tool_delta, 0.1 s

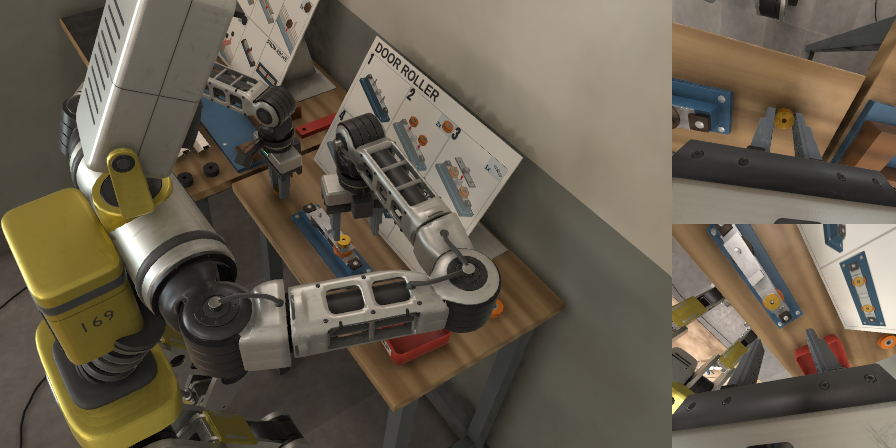R 45 836 740, 0 100 0, 98 0 20, 57. L -103 946 953, 0 100 0, -54 0 84, 24. Base. Camera 970, 1 74 67, 100 -1 0

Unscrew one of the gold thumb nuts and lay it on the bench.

R509498507500500516497 L500500500500500500495 B500500500
